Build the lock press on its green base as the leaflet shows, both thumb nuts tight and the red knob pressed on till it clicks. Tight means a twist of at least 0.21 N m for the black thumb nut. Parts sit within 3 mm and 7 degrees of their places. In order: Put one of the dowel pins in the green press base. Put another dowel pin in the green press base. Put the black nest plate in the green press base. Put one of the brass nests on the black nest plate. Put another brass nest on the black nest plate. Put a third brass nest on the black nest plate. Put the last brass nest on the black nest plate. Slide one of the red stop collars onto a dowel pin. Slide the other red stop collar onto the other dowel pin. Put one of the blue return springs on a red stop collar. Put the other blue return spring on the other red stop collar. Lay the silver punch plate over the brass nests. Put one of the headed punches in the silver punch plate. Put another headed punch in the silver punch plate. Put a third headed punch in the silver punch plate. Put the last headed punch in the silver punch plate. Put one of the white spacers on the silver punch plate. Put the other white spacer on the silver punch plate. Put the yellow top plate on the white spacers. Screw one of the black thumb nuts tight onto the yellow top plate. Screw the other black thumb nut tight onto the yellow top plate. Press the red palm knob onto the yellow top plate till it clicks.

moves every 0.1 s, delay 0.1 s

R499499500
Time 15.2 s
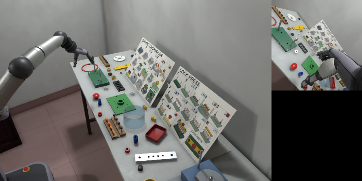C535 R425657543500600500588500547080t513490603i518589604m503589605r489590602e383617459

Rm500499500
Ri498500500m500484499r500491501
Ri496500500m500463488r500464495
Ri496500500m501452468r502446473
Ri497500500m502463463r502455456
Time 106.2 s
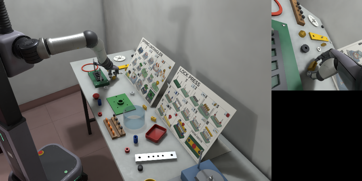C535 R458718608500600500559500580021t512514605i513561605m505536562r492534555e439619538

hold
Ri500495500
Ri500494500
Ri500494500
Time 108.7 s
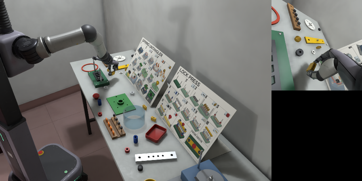C535 R458708608500600500560500580016t513515604i513551606m505538553r492536547e438611537

R462491509500517499500
R456489511501520499500
R453489511501522499500
R452489511501522499500e488499524
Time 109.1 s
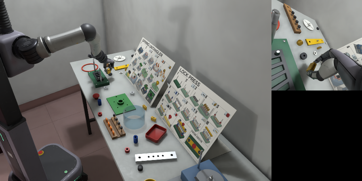C535 R448705611501600500573499568016t513515604i513551606m505538553r492536547e436609541

R452489511501522499500e485500528
R454491511500521499500e483502530
R464502509500517499500
R475513506500511499500
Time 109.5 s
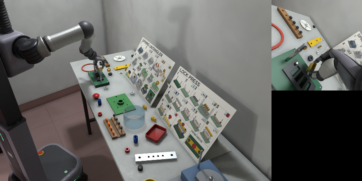C535 R432703614502600501588498547016t513515604i513551606m505538553r492536547e431610550

R486515503500506499500
R494510501
hold
hold
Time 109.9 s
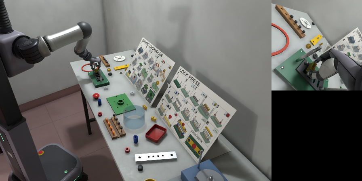C535 R429707615503600501591497542016t513515604i513551606m505538553r492536547e429613554

hold
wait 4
R499500500
R499503499
R500505499501501501500
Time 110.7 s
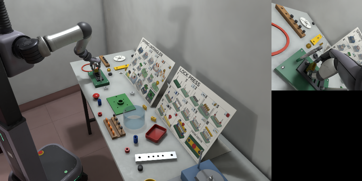C535 R429707615503600501591497542016t513515604i513551606m505538553r492536547e429613554

R500506499
R500506499
R500506500
R499506500
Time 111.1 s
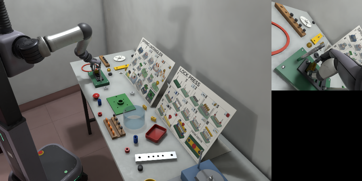C535 R429709615502600501591497541016t513515604i513551606m505538553r492536547e430615554

R499506500
R499506500
R499506500
R499504500
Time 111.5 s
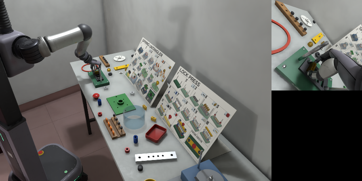C535 R429712615502600501591498541016t513515604i513551606m505538553r492536547e429616554

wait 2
R499501500t501507499i501493498
Rt500502500i500498500
Rt500499500i500501500
Rt500498500i500502500
Rt500497500i500504500
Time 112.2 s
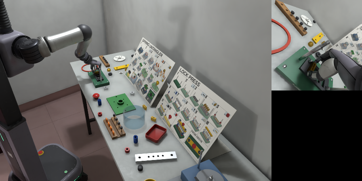C535 R429712615502600502591497541018t512514604i513552606m505538553r492536547e429617555

Rt500496500i499506500
Rt500493500i499515499m500501503r500499504
Rt500495500i499516499m500499505r500498505
Rt501500500i500512499m500497505r500498506
